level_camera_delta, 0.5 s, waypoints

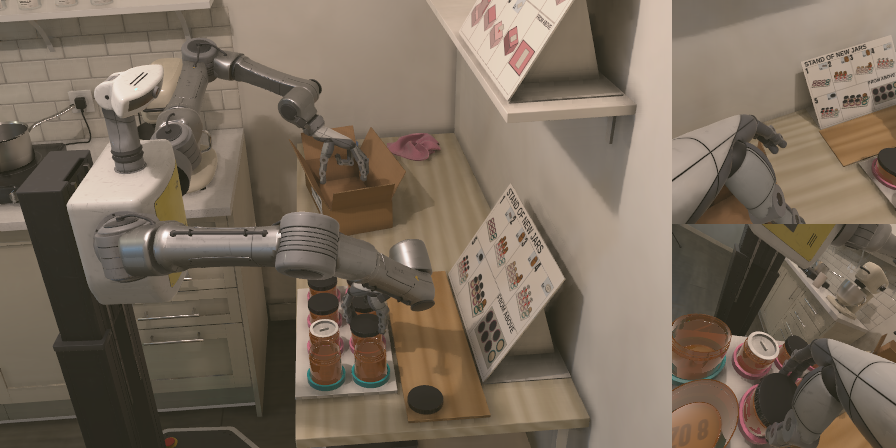R 14 1021 1302, 0 100 1, -77 -1 64, 65, tips 12 11 134, 26 92 135, 7 93 135, -12 47 60. L -28 874 1752, 4 94 -34, -99 0 -12, 93, tips 10 4 134, 26 -106 136, 7 -106 135, -11 -44 71. Base. Camera 1101, -3 50 86, 100 5 0

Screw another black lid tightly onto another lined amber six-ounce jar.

R500464500499422499485t500538492i497480498m500481497r500500500 L500500499500500500501t500500500i499501500m499499500r500500500 B500500500
